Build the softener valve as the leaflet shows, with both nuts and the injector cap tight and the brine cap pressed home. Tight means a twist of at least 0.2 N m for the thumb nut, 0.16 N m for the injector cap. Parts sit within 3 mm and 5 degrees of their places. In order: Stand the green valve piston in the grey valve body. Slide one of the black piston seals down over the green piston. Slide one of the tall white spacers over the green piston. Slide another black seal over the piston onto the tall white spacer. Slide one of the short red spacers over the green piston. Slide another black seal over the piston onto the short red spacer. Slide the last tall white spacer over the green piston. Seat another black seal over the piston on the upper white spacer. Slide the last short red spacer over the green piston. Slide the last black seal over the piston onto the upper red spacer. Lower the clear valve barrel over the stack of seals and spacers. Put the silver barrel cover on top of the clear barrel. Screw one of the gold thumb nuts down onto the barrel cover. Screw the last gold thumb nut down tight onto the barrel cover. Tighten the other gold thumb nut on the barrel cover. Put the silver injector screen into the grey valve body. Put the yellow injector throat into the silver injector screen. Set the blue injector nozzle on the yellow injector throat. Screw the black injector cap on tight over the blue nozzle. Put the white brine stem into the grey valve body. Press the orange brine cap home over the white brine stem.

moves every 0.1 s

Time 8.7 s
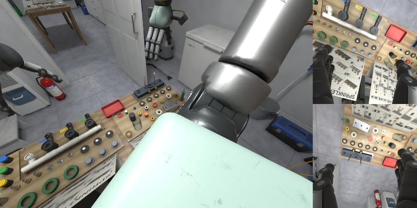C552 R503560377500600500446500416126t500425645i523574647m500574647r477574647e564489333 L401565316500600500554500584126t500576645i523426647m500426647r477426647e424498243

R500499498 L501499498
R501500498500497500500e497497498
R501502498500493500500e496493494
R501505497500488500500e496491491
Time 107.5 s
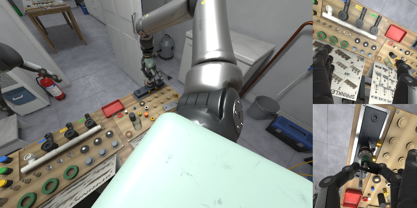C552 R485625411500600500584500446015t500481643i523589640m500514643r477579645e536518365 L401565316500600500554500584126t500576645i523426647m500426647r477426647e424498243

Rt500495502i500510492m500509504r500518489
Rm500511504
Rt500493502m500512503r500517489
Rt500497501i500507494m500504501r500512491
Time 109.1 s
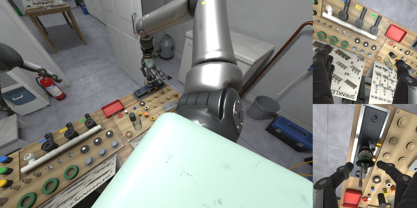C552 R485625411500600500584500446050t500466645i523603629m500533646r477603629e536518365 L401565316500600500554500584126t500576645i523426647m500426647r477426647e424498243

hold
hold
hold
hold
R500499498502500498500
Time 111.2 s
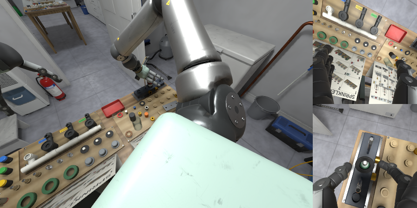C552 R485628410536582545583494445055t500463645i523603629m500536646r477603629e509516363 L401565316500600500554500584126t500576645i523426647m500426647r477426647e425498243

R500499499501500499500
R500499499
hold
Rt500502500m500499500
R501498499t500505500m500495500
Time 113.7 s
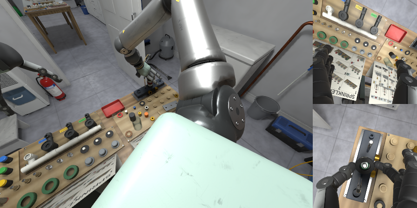C552 R485626411529588537583495445035t500473645i523581644m500526646r477581644e517514364 L401565316500600500554500584126t500576645i523426647m500426647r477426647e425498243

R501496500493500506500
R501497499493500505500
R501497499493500505500
R501497500493500506500
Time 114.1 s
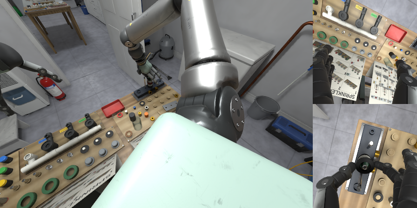C552 R485625411522594527584496446035t500473645i523580644m500526646r477581644e525515365 L401565316500600500554500584126t500576645i523426647m500426647r477426647e425498243

R501498499493500506500
R501498499493500506500
R501498499493500506500
R501497500493500506500
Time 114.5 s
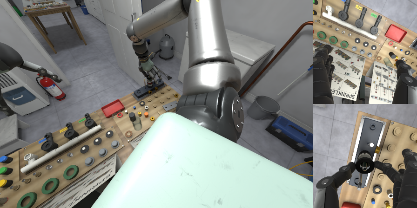C552 R485625411513598516584498446035t500473645i523580644m500526646r477581644e531517365 L401565316500600500554500584126t500576645i523426647m500426647r477426647e425498243

R502498500493500506500
R502498500493500506500
R502498500493500505500
R501498500494500505500
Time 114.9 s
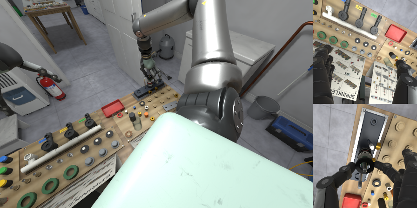C552 R486625411505600505584499446035t500473645i523580644m500526646r477581644e536519366 L401565316500600500554500584126t500576645i523426647m500426647r477426647e424498243

R501499500495500504500
R501499499497500503500
R501499498498500501500
hold
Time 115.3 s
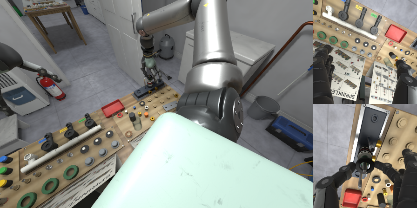C552 R486625412500600500584500446035t500473645i523580644m500526646r477581644e538520366 L401565316500600500554500584126t500576645i523426647m500426647r477426647e424498243

hold
hold
R501499499
R501501500
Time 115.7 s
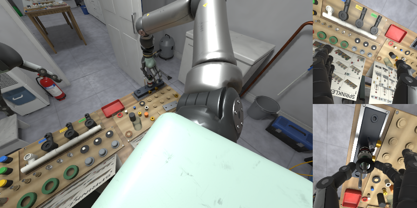C552 R486625412500600500584499446035t500473645i523580644m500526646r477581644e537520366 L401565316500600500554500584126t500576645i523426647m500426647r477426647e424498243

R501503499
R500503498
R500504498
R500504499
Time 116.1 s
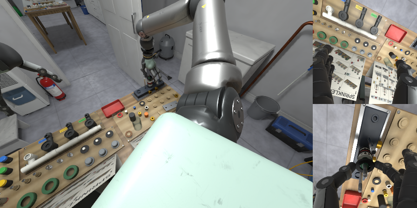C552 R486627412500600500584499446035t500473645i523580644m500526646r477581644e537521366 L401565316500600500554500584126t500576645i523426647m500426647r477426647e424498243

R501504499
R501504498
R501504498
R500504499
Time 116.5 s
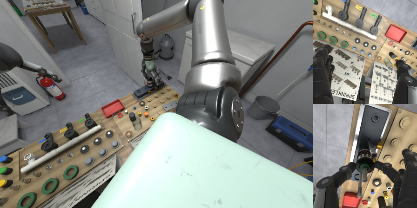C552 R486629412500600500584499446035t500473645i523580644m500526646r477581644e536522367 L401565316500600500554500584126t500576645i523426647m500426647r477426647e424498243

R500503499
hold
hold
R501499498
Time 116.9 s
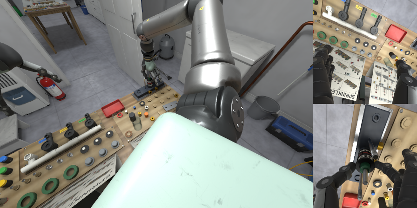C552 R486630412500600500584499446035t500473645i523580644m500526646r477581644e536523367 L401565316500600500554500584126t500576645i523426647m500426647r477426647e424498243

hold
hold
Rt500504499i500499500m500492498r500499500
Rt500501500m500497500
Rt500499500i500501500m500501500r500501500
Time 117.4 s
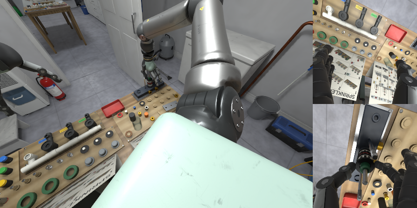C552 R486631412500600500584499446036t500472645i523579644m500526647r477579644e536523367 L401565316500600500554500584126t500576645i523426647m500426647r477426647e424498243

Ri500501500r500501500
Rt500499500m500501500
Rt500499500m500501500
Rt500497500m500503500
Rt500496500m500504500
Ri500504498m500503500r500504498
Ri500512493r500511493
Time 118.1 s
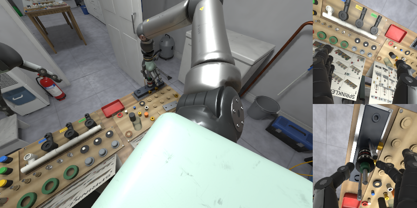C552 R486631412500600500584499446045t500468645i523581644m500531647r477581644e536523367 L401565316500600500554500584126t500576645i523426647m500426647r477426647e424498243

R500497499i500513492r500513492
R500489498i500511493r500512492
R500479498i500509493r500512491e503495498
R501470498i500508493r500509492
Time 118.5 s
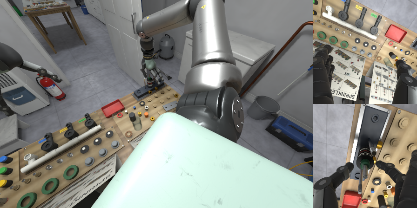C552 R486626412500600500584500446046t500467645i523595635m500531647r477595635e537521366 L401565316500600500554500584126t500576645i523426647m500426647r477426647e424498243

R501466498i500505496r500507494
R500471498i500508493
R501482498
R501491498i500504496
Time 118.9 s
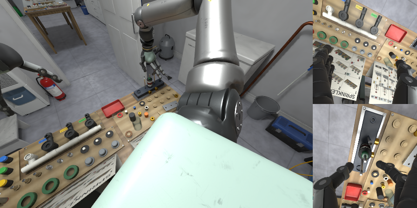C552 R486615412500600500584500446046t500467645i523601631m500531647r477602629e539517365 L401565316500600500554500584126t500576645i523426647m500426647r477426647e424498243

hold
Ri500501499
Ri500504497
R499499497t500501500i500503497m500499500
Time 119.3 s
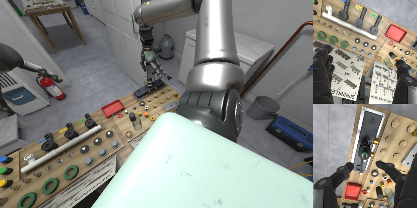C552 R486615412500600500584499446046t500467645i523600631m500531647r477602629e539516364 L401565316500600500554500584126t500576645i523426647m500426647r477426647e424498243

R495499492500496500500
R490500486500490500500
R484500479500486500500
R481500474500483500500
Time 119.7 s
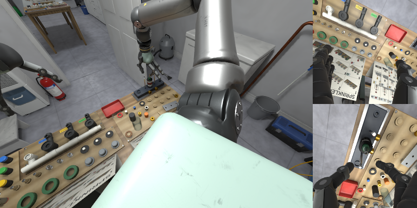C552 R482615408501600500589499455045t500468645i523602629m500531647r477602629e537515364 L401565316500600500554500584126t500576645i523426647m500426647r477426647e424498243

R480500473500482501500
R479500473500482501500
R479500473500482500500
R479500472500481500500
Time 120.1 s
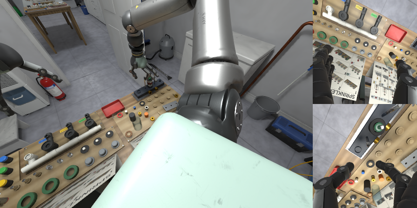C552 R472616395501600500599499484044t500468645i523602629m500530647r477602629e533512363 L401565316500600500554500584126t500576645i523426647m500426647r477426647e424498243

R479501472500482500500e486497500
R481502473500482500500
R482503474500482501500
R481504473500482501500
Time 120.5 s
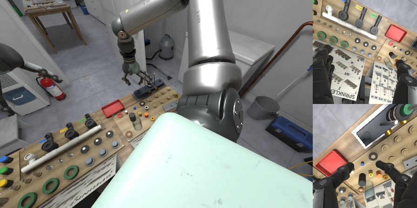C552 R463617384500600500599500512044t500468645i523602629m500530647r477602629e527510362 L401566316500600500554500584126t500576645i523426647m500426647r477426647e424498243

R482508473500482500500
R482512473500482500500
R483513474500482500500
R483513475500482500500
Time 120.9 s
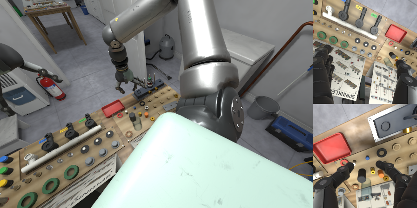C552 R455622373501600501592499539044t500468645i523602629m500530647r477602629e518509361 L401566316500600500554500584126t500576645i523426647m500426647r477426647e424498243

R483513474499482501500e479507500
R484513474499482501500e483513504
R484513474500482500500
R484512474500482500500
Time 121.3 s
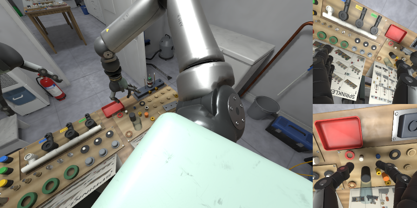C552 R448628362501600500578500563044t500468645i523602629m500530647r477602629e509512361 L401565316500600500554500584126t500576645i523426647m500426647r477426647e424498243

R483512475500482501500e477509498
R484514477500482501500e481517503
R488521481500486500500
R492526486500492500500
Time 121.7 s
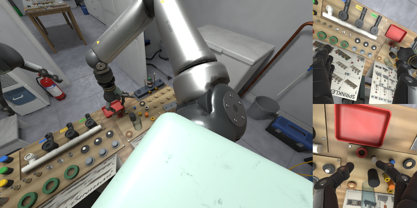C552 R441636353501600500560500580044t500468645i523602629m500530647r477602629e499517361 L401566316500600500554500584126t500576645i523426647m500426647r477426647e425498243

R496525492500496501500
R500518497
R501509499
R501502499
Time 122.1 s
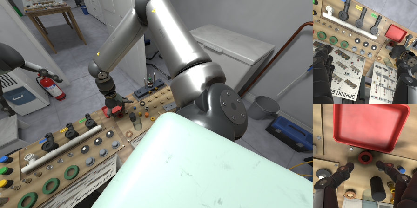C552 R440644351500600500557500582044t500468645i523602629m500530647r477602629e495521361 L401566316500600500554500584126t500576645i523426647m500426647r477426647e425498243

Re500504501
hold
hold
R500502499
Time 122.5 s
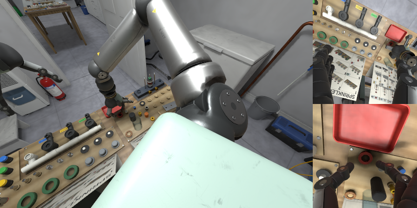C552 R440644351500600500557500582044t500468645i523602629m500530647r477602629e496521361 L401565316500600500554500584126t500576645i523426647m500426647r477426647e425498243

R500505499
R500508499
R500510499
R500512500
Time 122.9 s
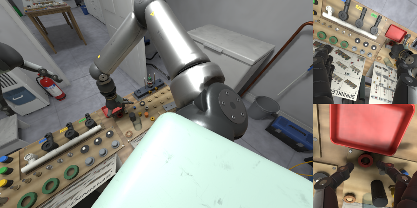C552 R440648351500600500557500582044t500468645i523602629m500530647r477602629e494524362 L401565316500600500554500584126t500576645i523426647m500426647r477426647e425498243

R500511500
R500508500
R500505499
hold
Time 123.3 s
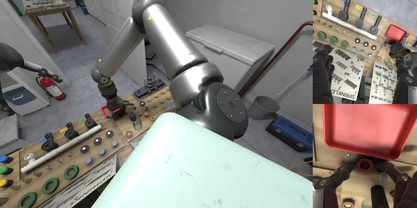C552 R440652351500600500557500582044t500468645i523602629m500530646r477602629e492526362 L401565316500600500554500584126t500576645i523426647m500426647r477426647e425498243

Rt500499500
hold
Rm500500501
R501501498
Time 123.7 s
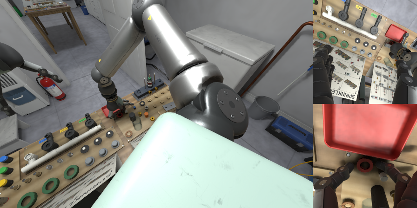C552 R440652352500600500557500582044t500468645i523602629m500530646r477602629e492526362 L401565316500600500554500584126t500576645i523426647m500426647r477426647e425498244

R501496498
R501489499
R500482499
R500478498
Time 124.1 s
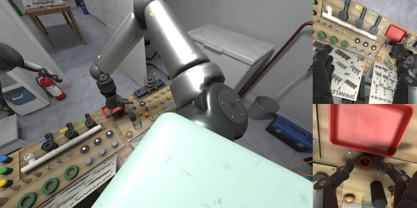C552 R440647351500600500557500582045t500468645i523602629m500531647r477602629e494523361 L401565316500600500554500584126t500576645i523426647m500426647r477426647e425498243

R501482498e505493499
R500488498
R500493499
hold
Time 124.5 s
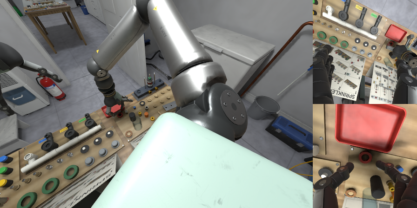C552 R440642351500600500557500582045t500468645i523602629m500531647r477602629e496520361 L401565316500600500554500584126t500576645i523426647m500426647r477426647e425498243

hold
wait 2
Rt500494502m500506501
Rt500479505m500519503
Rt500465503m500534502
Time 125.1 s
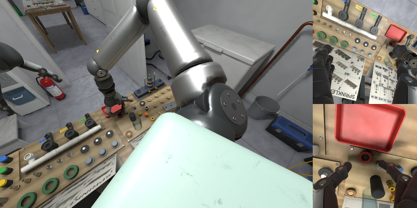C552 R440642351500600500557500582065t500458648i523602629m500541649r477602629e496520361 L401565316500600500554500584126t500576645i523426647m500426647r477426647e425498243

Rt500465500m500536499
Rt500473496m500524497
Rt500486496m500514496
Rt500492497
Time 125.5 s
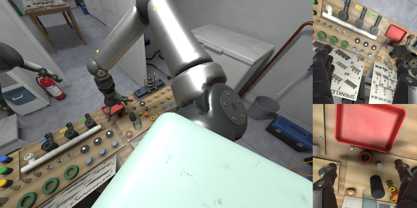C552 R440642351500600500557500582125t500428646i523602629m500571647r477602629e496520361 L401565316500600500554500584126t500576645i523426647m500426647r477426647e425498243

Rt500495498m500504499
Rt500499499m500499500
Rt500503499m500494500
Rt500507499m500490500
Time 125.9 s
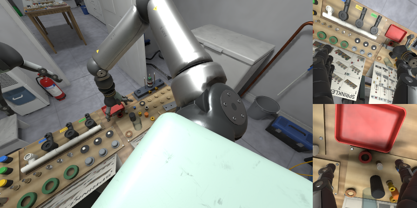C552 R440642351500600500557500582123t500428645i523602629m500569647r477602629e496520361 L401565316500600500554500584126t500576645i523426647m500426647r477426647e425498243

Rt500510500m500489500
Rt500511500m500490500
Rt500509500m500489500
Rt500507500m500489500
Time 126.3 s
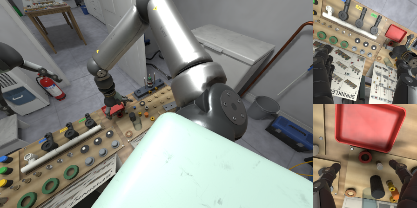C552 R440642351500600500557500582099t500440645i523602629m500556647r477602629e496520361 L401565316500600500554500584126t500576645i523426647m500426647r477426647e425498243

Rt500506500m500489500
Rt500506499m500489499
Rt500507500m500489495
Rt500508499m500489490
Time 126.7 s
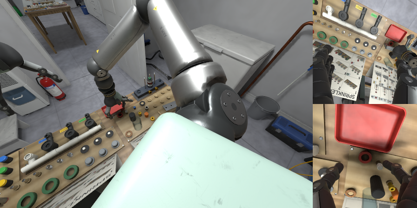C552 R440642351500600500557500582081t500445645i523602629m500544646r477602629e496520361 L401565316500600500554500584126t500576645i523426647m500426647r477426647e425498243

Rt500508500m500489487
Rt500509497
Rt500509494m500496493
Rt500510491m500497496
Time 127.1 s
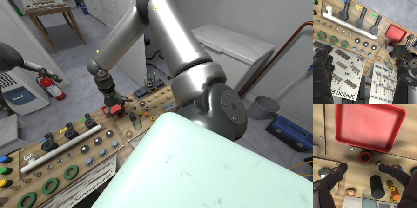C552 R440642351500600500557500582059t500456642i523602629m500533632r477602629e496520361 L401565316500600500554500584126t500576645i523426647m500426647r477426647e425498243

Rt500509489
Rt500508490
Rt500503495
Rt500502496
